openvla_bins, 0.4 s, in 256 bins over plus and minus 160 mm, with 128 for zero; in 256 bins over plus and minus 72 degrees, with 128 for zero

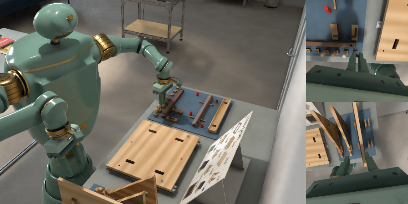R -241 198 980, 21 87 45, -40 49 -77, 45. L 48 0 1642, -2 82 57, -59 45 -67, 9. Base. Camera 1037, 2 -82 -56

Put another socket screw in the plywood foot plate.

128 128 128 128 128 128 104 106 156 86 128 131 132 14 128 128 128
